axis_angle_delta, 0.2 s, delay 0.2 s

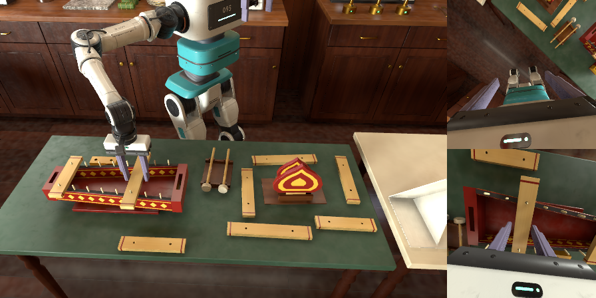R 331 -629 110, 0 0 -100, -75 -66 0, 55. L 305 -5 481, 0 0 -100, 0 -100 0, 128. Base. Camera 1018 -932 871, -51 53 -68, 72 69 0

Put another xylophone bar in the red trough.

right position: 0.0 0.0 0.3; rotation: -0.38 -0.34 -0.86 0.1; gripper: 5.1
left position: 0.0 0.0 0.0
base: 0.0 0.0 0.0
